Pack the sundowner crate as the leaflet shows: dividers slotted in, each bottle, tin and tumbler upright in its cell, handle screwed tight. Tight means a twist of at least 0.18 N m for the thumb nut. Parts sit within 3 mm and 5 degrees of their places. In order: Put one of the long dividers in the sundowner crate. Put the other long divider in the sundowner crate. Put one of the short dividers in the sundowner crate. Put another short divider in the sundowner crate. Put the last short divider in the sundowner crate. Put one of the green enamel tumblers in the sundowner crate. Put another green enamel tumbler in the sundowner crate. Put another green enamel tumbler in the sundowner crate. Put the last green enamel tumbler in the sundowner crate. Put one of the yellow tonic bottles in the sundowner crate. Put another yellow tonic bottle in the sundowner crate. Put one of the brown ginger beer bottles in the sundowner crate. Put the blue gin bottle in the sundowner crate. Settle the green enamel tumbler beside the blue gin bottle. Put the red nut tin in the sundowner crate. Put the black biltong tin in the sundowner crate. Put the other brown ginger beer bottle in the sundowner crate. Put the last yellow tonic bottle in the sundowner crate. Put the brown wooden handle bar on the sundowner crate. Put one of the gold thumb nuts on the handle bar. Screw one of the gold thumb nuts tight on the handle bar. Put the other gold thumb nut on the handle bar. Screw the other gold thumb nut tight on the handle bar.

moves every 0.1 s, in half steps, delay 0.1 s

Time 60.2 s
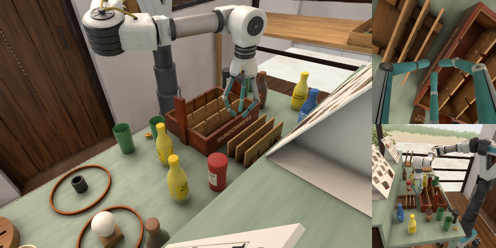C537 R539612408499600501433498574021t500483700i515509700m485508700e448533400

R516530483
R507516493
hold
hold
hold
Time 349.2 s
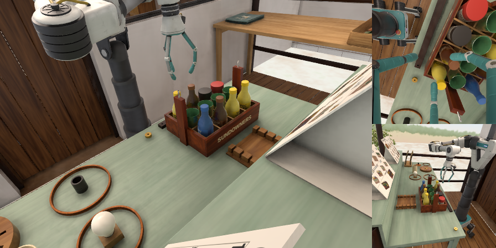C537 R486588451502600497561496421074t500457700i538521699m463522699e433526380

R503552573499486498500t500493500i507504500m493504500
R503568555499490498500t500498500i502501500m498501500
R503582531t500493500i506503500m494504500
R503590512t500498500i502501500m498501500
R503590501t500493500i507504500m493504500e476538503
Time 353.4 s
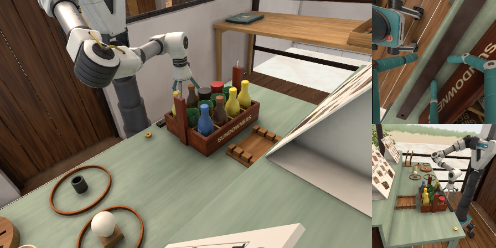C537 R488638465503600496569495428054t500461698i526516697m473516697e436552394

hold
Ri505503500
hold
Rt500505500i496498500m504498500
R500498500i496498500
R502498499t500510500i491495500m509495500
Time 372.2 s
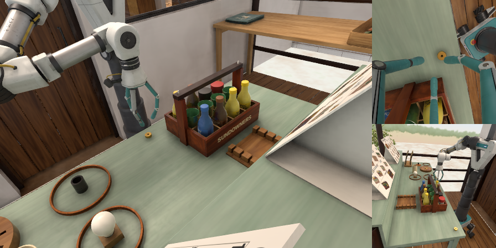C537 R452615415500600500509500600046t500471699i525515699m474515699e366553384

R493554519500474500500
R497554518499478498500
R499548517499482498500
R499538514500486500500
R497524511500490500500
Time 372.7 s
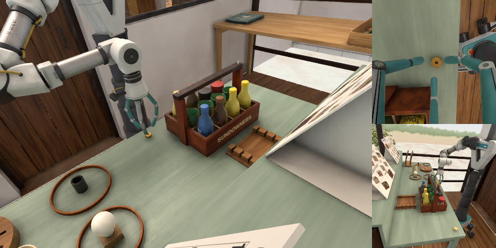C537 R450629419500600500485500599046t500471699i525515699m474515699e365555386

R499512506
hold
hold
hold
R501502506
R502508508t500504500i494497499m506497499
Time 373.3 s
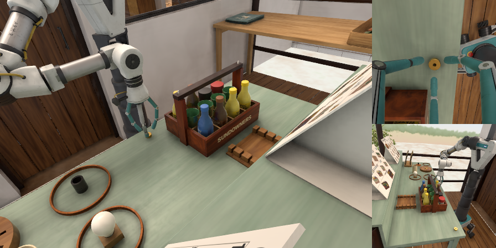C537 R450632420500600500480500598046t500471699i525515699m474515699e365556387

R502516508t500501500i499499500m501499500
R500518504t500504499i495497499m505497499
R499520503t500498500i502501500m498501500
R499518503i502501501
R499514503i503502501m497502501
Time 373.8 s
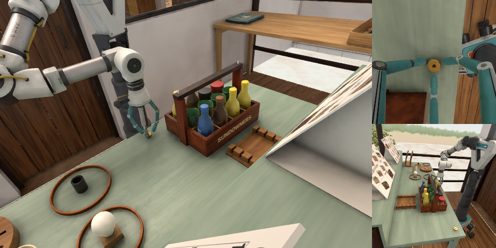C537 R450636421500600500480500598040t500473699i522513699m477513699e365558388

R499510503
R499506503
hold
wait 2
Rt500504500i495497500m505497500
hold
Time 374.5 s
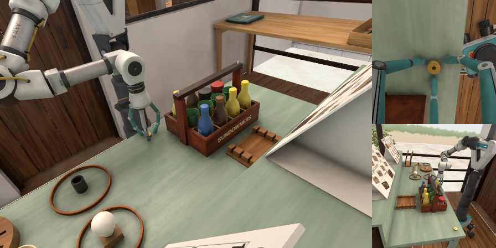C537 R450638421500600500480500598044t500472699i524514700m475514700e365559389

Rt500504500m505497500
Rt500504501i495497500m505497500
Rt500504500m505497500
Rt500505500i495497500m505497500
Rt500506500i495497500m505497500
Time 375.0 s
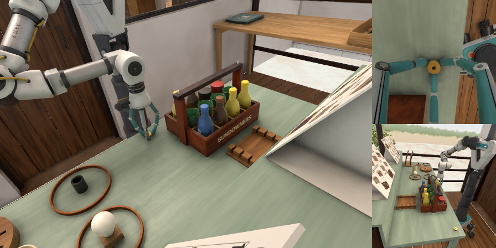C537 R450638421500600500480500598027t500479700i517510700m483510700e365559389

Ri499500500m501500500
Rt500503499i495497498m505497498
Rt500507497i488493495m512493495
Rt500512495i482489492m519489492
Rt500513495i481489493
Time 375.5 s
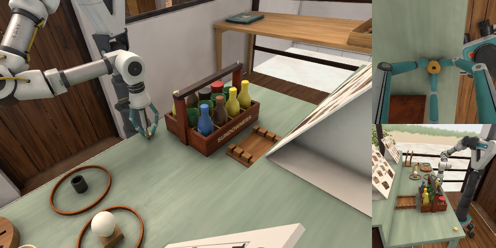C537 R450638421500600500480500598022t500482699i515509699m485508699e365559389

hold
hold
R501494502i482489493
R501490502
R500484500
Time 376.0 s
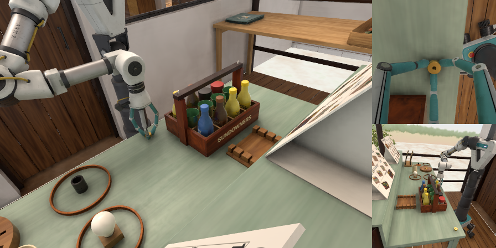C537 R450638421500600500480500598021t500483698i515509699m486508699e365559389

R500478500
R501472497500496500500m518492494
R503464493500490500500
R505450481500478500500
R507434470500466500500
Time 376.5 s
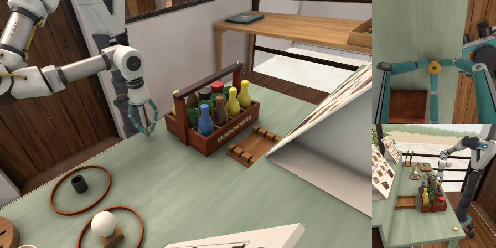C537 R451633420500600500477500597021t500483698i515509699m486508699e365557387

R512422462500456500500
R515418463500454500500
R519420462498454501500
R523422465498454501500
R526422465501452502500
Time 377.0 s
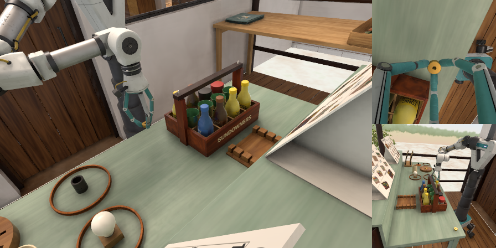C537 R454616411501600499447501585021t500483698i515509699m486508699e367546380

R526422465501452502500
R528422466500454500500
R528426469500454500500
R533428473500454500500t500511497i481490493m519492493
R535430481500454500500
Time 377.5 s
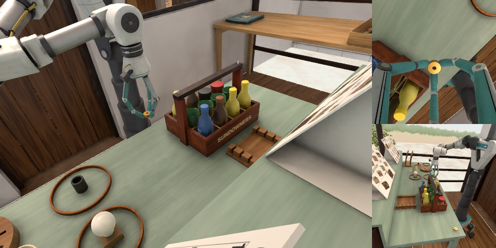C537 R460600403500600500420500560021t500483698i515509699m486508699e373539375

R540434492500454500500
R543438502500452500500e548478487
R546442509500452500500e552464482
R549444515498454501500e556452480
R549444519500454500500e557448482
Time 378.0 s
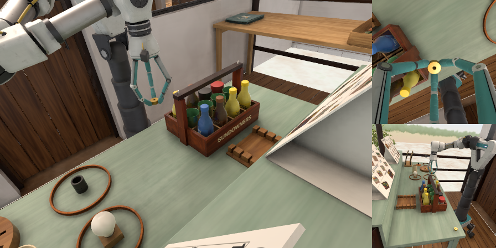C537 R469587402500600500404500528021t500483698i515509700m486509699e383535372

R550442521500454500500e556446484
R550448521500454500500e554452488
R551458522500456500500e554460493
R550478523500462500500
R547494523502470499500m517494494e543486502
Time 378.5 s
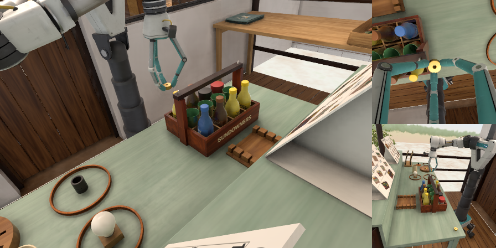C537 R480576406500600500400500494021t500483698i516510700m487507699e398524369

R538508519501478497500e529490501
R524514513499486498500
R512516509t500510497i481488492m517495494e504496500
R504516507
R500514504
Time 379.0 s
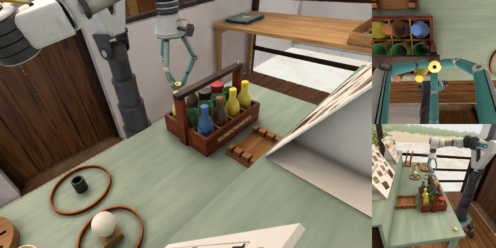C537 R486578409500600500402500480021t500483698i516510700m487507699e406523370

R498510504
R498506504
hold
hold
hold
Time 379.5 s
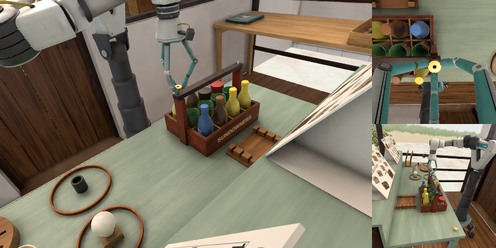C537 R487581409500600500402500480021t500483698i516510700m487508699e405523370

hold
R499496506
Ri480487491m517496494
R497496507
hold
Rt501507498i482490493m513496496
Rt501505499i484491494m509498497
Rt501505499
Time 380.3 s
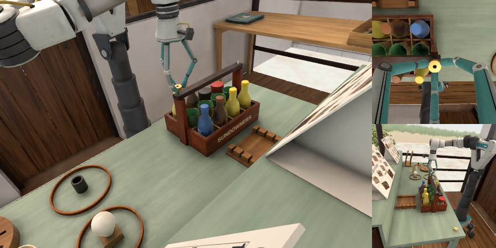C537 R486581409500600500402500480021t500483698i517509700m488508699e405523370

Ri483491493
Rt501506498i481490492
R499498503
R498500504t501506498i484491493
hold
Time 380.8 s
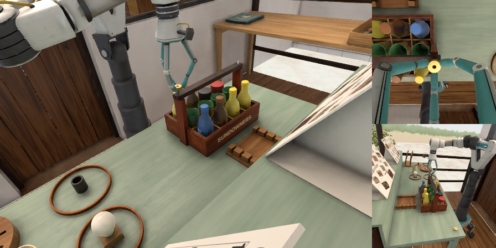C537 R486581409500600500402500480021t500482699i516509699m487508699e405523370

R500502504
Ri483490494
R499502503
hold
R498502501
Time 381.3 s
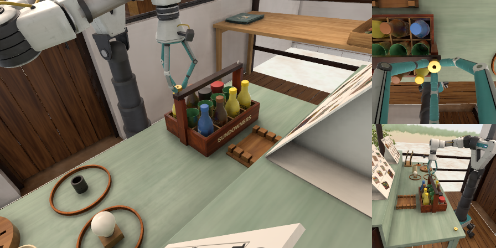C537 R486582409500600500402500480021t500482699i516509699m487508699e405524370

R499500503
hold
hold
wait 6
R499500503
hold
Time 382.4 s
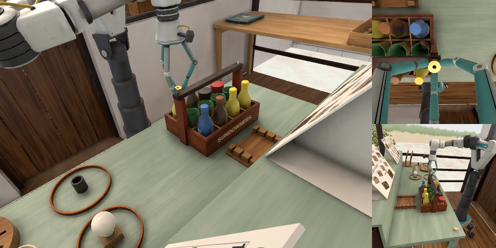C537 R486582409500600500402500480021t500482699i516509699m487508699e405524370

R499502503
hold
R499500503
Ri483489494m510499498
R498498501
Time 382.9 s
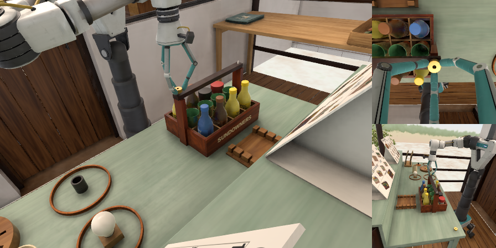C537 R486583409500600500402500480021t500482699i516509699m487508699e405524370

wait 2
Rt500505499i487491495m508499498
Rt500502500i496497499m503500500
R499498503t500499500i501500500m500501500
Rt500499500i501501500m499501500
Rt500498500i502501500m499501500
Rt500498500i502501500m498501500
Rt500494500i505503500m494504500
R499498503m493504500
hold
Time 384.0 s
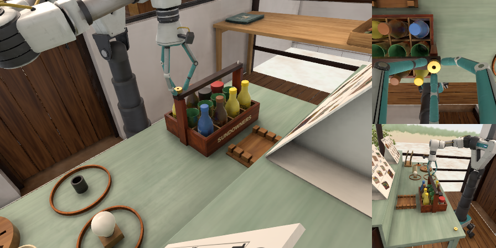C537 R486583409500600500402500480034t500476699i521512700m481511700e405524370

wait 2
R499498503
R501500502503500501500
hold
R502498499
R500498500
